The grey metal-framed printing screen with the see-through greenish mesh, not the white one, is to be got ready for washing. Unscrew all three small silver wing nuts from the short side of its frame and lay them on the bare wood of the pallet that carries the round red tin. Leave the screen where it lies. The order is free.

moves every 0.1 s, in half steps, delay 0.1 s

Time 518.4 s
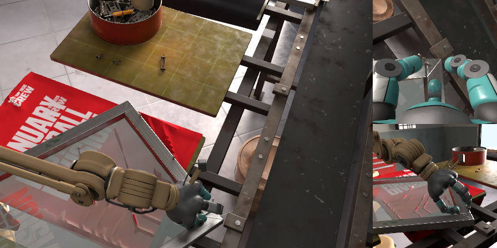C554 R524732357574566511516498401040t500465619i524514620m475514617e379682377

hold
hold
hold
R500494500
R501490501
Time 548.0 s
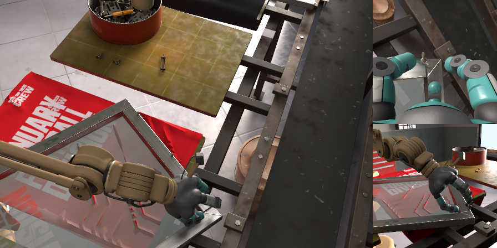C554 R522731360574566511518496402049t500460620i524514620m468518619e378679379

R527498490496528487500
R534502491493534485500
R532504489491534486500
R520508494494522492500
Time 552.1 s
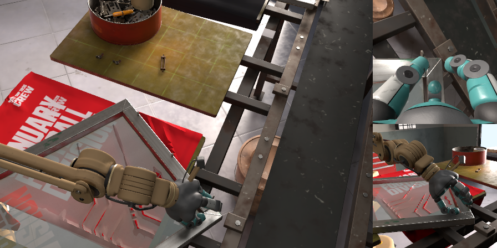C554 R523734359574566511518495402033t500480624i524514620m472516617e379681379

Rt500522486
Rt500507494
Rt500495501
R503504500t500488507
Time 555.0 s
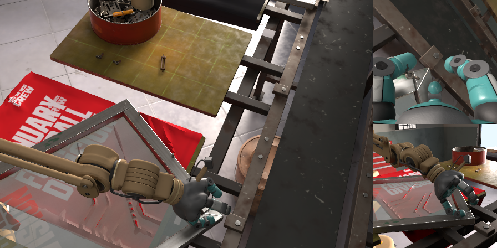C554 R529733357583556496500493400047t500460620i524514620m470517618e380683381

R499514501500498500500
R499512501501484501500m498501500
R497510503501468501500
R496508501501460499500
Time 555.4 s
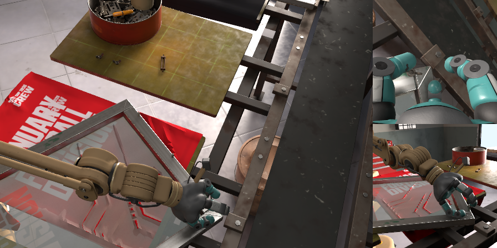C554 R528734357582557505511493401044t500460620i524514620m474515616e380684379

R496508501501460499500t500501500m495503502
R497506500501458499500
R496506499501460499500
R496506499501474499500
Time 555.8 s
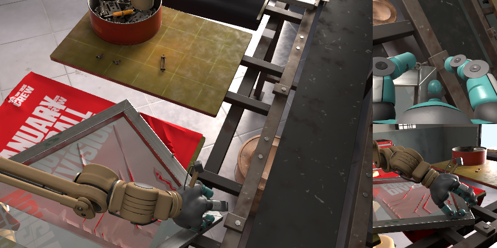C554 R527734358578557527538493408043t500460620i524514620m475514615e381693374

R496504499t500502499
R499496499
R499488499503500500500
R496488499501508504500t500501499
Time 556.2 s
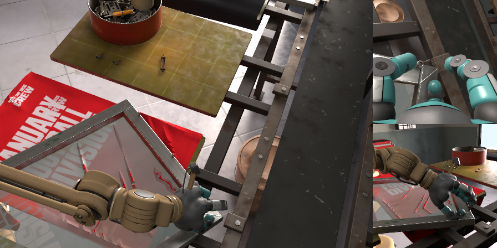C554 R527733358577557531541493409044t500461619i524514620m473516617e381694373

R490492502503520508500t500499500
R489496506503526511500
R490498504502526513500
R490500502502526513500
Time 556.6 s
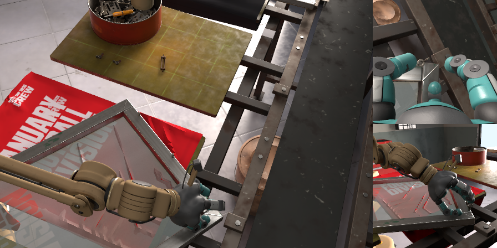C554 R525732358576561521529497404048t500460619i524514620m469518618e379686375

R490502502502524510500
R493508502502516507500
R497516500
hold
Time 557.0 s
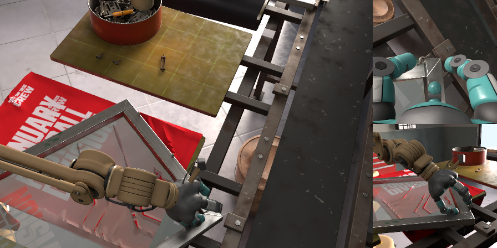C554 R523733358575566511515500401047t500460619i524514620m470517618e378681378

hold
Rm496502501
hold
R503506503t500509500
Rt500511503
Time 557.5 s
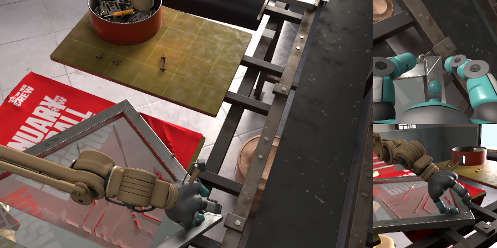C554 R523734358574566510515499401044t500461619i524514620m473516616e379682378

Rt500511503
Rt500511502
Rt500511501
R506508497t500511500
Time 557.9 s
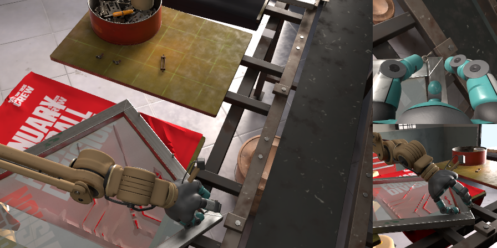C554 R523734359574566511515499401036t500473623i524514620m473516616e378681378

Rt500511499
Rt500511498
Rt500512496
Rt500518491
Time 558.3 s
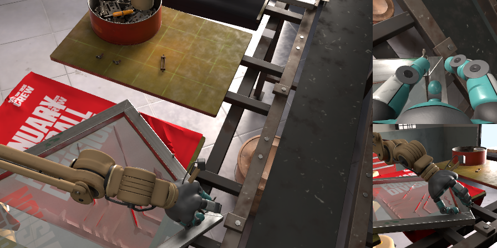C554 R523734358574566510515499401029t500483623i524514620m473515616e379682378

Rt500519487
Rt500509493
R504506499t500497500
R503504500t500491505
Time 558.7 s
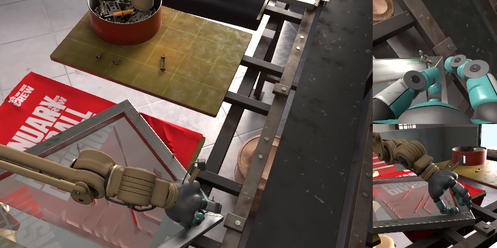C554 R523734358574566510515499401020t500497614i524514620m474515616e379682378

R503494500t500490506
R504484499
R503484500
Rt500498501
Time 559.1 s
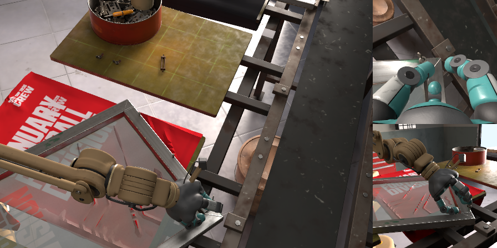C554 R524732358574566511515500401029t500488619i524514620m470517617e378681378

hold
hold
Rt500494501
Rt500489501
Rt500489501
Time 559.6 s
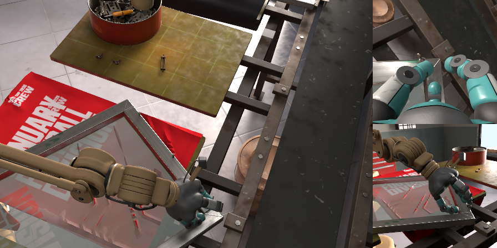C554 R523731358575566511515500401031t500484620i524514620m469518617e378681378

Rt500489500
Rt500489498
Rt500488499
Rt500487500
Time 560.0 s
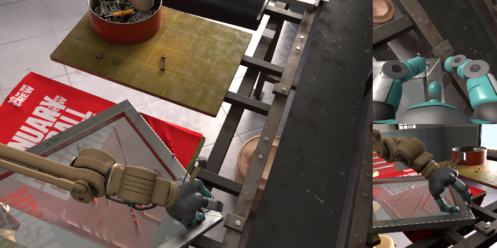C554 R523731358575566511515500401039t500473620i524514620m469518617e378681378

Rt500490500
Rt500494500
hold
hold
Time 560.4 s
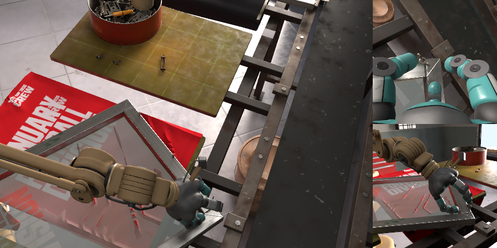C554 R523731358575566511515500401048t500460620i524514620m469518617e378681378

hold
R511498497497510492500
R523496494495520485500
R528498494493524482500
R525502494493522482500
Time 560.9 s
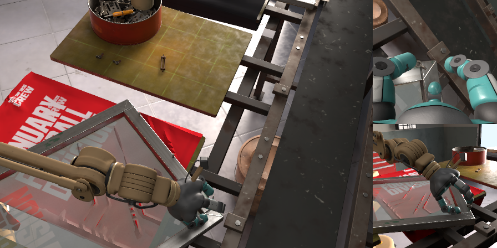C554 R527731357579561503506497400048t500460620i524514620m469518617e379681380

R515510495496514487500
R504516499
R500514500
R500512503500498500500
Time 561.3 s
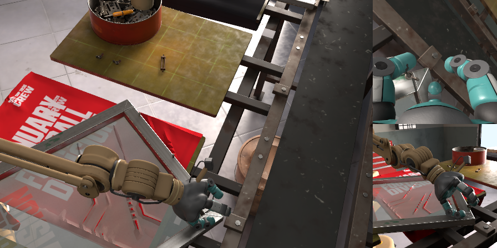C554 R529733356584555494497494400046t500460620i524514620m471517617e380683381

R500512503500488500500
R499510504500476500500t500501500
R497510503500468500500
R497508500501466499500
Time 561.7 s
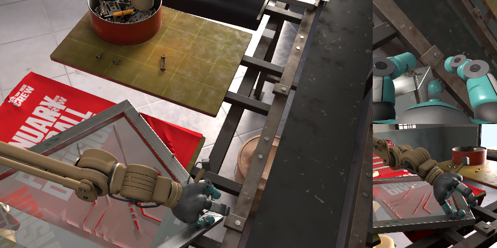C554 R528733357583555503508493401044t500460620i524514620m473515616e380684379

R497508500501466499500
R497508500501468499500
R499506499501468499500
R499506499501468499500
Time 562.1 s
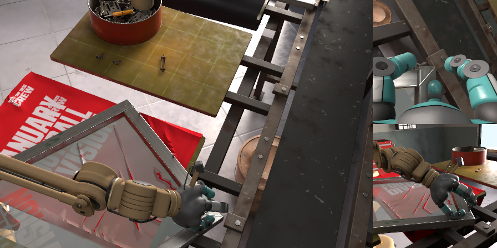C554 R527734358581555520528493404043t500460620i524514620m475514615e380688375

R497506497501478499500
R496504499t500500499
R499494499
R499488499503500500500
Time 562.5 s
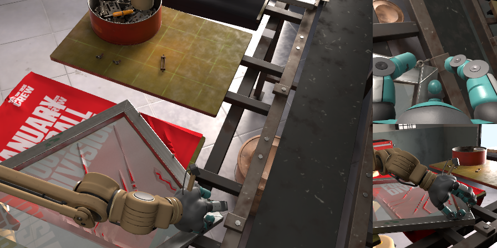C554 R527734358577555531542493409043t500460619i524514620m475514615e381695372

R496488499501510504500
R492492503502520510500
R489494506502526513500t500500501
R490498504503526514500
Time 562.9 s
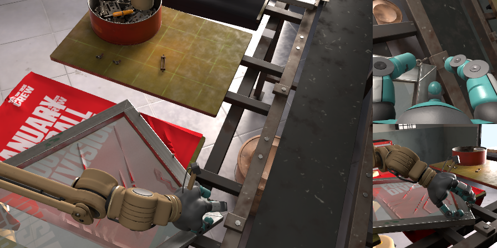C554 R526732357577558525533496406048t500460619i524514620m470518617e379687375

R490500502503528514500
R490504502502526513500
R494510503500516508500
R497514500
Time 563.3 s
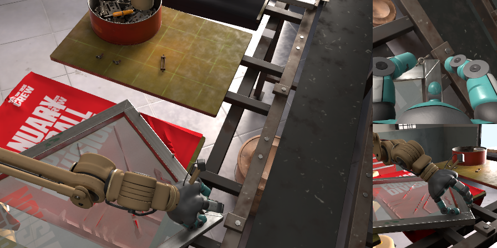C554 R524733358575565512515500401048t500460620i524514620m469518617e379682378

R499512499
hold
hold
hold
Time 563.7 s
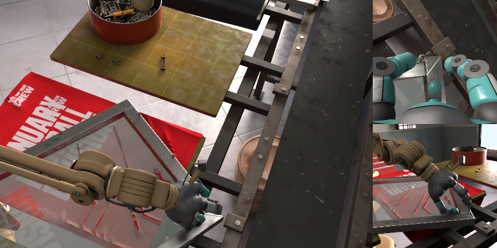C554 R523734358574566510514499401045t500460620i524514620m473516616e379682378

Rt500514500
Rt500511503
Rt500511503
R503506500t500511501
Rt500511500
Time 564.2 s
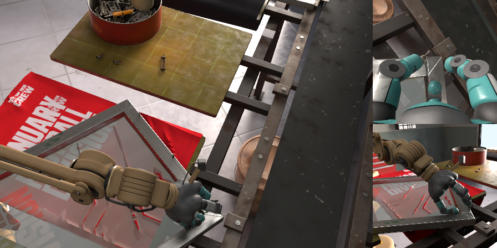C554 R523734358574566511514500401038t500471623i524514620m473516616e379682378

Rt500511499
Rt500511498
Rt500511497
Rt500513495
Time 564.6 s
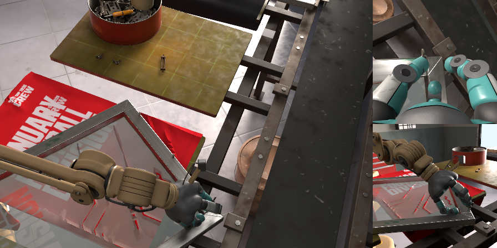C554 R523734358574566510514500401031t500481623i524514620m473516616e379682378

Rt500518490
Rt500517489
Rt500513490
R504504499t500500498
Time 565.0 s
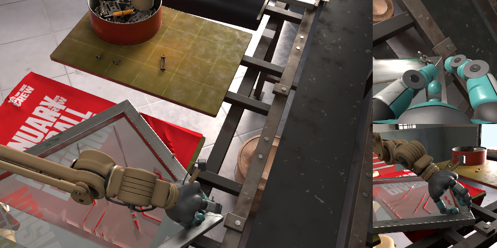C554 R523734358574566510514500401020t500497614i524514620m473516616e379682378

R503494500t500490505
R503482500t500488508
R501482499t500491506
Rt500495503
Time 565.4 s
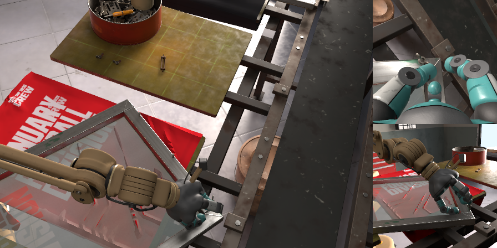C554 R524731358574566511514500401028t500489619i524514620m470517617e379682378

hold
hold
Rt500495501
Rt500489501
Rt500489501
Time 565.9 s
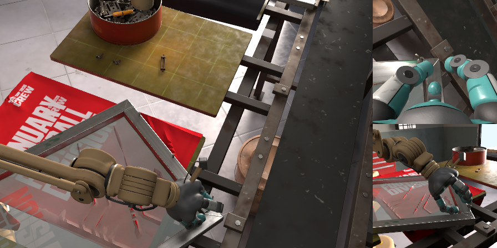C554 R524731358575566511514500401030t500486620i524514620m469518617e378682378

Rt500489500
Rt500489499
Rt500487499
Rt500486500
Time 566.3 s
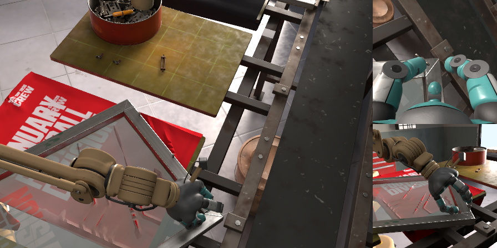C554 R524731358575566511514500401040t500472620i524514620m469518617e378681378

Rt500490500
hold
hold
hold
